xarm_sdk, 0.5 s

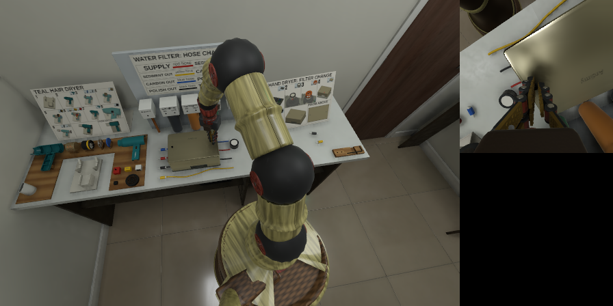R 590 -81 132, 0 0 -100, 76 65 0, 6. Head -32 59. Camera 37 155 987, 44 -27 -86, -52 -85 0
arm.set_servo_cartesian([590.2, -80.8, 132.0, -180.0, 0.0, 130.2])
arm.set_gripper_position(36)
head.move(-31.6, 58.9)

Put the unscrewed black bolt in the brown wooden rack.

arm.set_servo_cartesian([589.4, -80.6, 138.1, -179.8, -0.2, 159.0])
arm.set_gripper_position(0)
